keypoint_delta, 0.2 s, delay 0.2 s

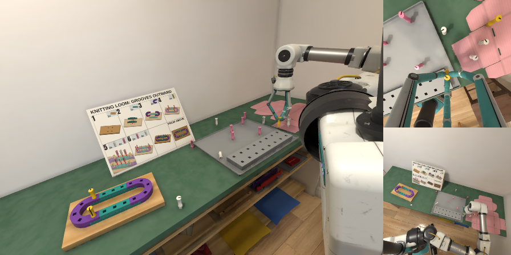R 390 385 792, -1 100 0, 94 1 -35, 7, tips 0 -10 198, 8 5 199, -9 5 199. Base. Camera 1271, -5 44 90, 99 11 0

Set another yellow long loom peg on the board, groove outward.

R384485446509501499495500501t500508497i489494496m511494495 B500500500
